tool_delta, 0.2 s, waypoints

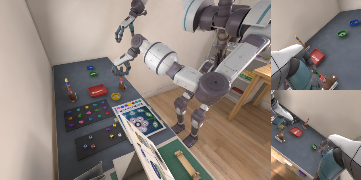R -64 295 1091, 0 100 0, -83 0 -55, 119, tips 21 -13 152, 30 130 154, 6 130 155. L -85 450 767, 0 100 0, 98 0 20, 0, tips 24 -44 134, 27 -71 136, 8 -56 79. Base. Camera 557, 2 59 81, 100 -3 0

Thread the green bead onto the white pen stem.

L500500506t501492497i501507496m500501501 B500500500
